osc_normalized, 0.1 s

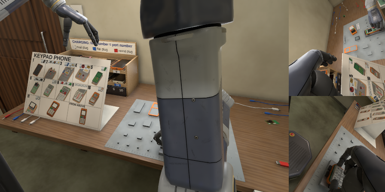R 283 -211 849, -1 0 -100, -2 100 0, 20, tips 17 22 107, 17 70 108, 7 45 65, -10 42 57, -22 41 52. L 429 196 1153, 0 0 -100, -42 91 0, 96, tips 15 12 123, 21 -106 124, 4 -106 125, -13 -107 122, -28 -104 102. Base. Camera -141 -245 1294, 83 25 -49, 29 -96 1

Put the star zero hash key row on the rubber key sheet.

[-0.001, -0.001, -0.004, 0.000, 0.000, 0.000, 0.89, 0.000, 0.000, 0.000, 0.000, 0.000, 0.000, 0.000, 0.000, 0.000, 0.000, 0.000, 0.000, 0.000, 0.000, 0.000, 0.000, 0.000, 0.000, 0.000, 0.000, 0.000, -1.00, 0.000, 0.000, 0.000, 0.000, 0.000, 0.000, 0.000, 0.000, 0.000, 0.000, 0.000, 0.000, 0.000, 0.000, 0.000, 0.000, 0.000, 0.000]
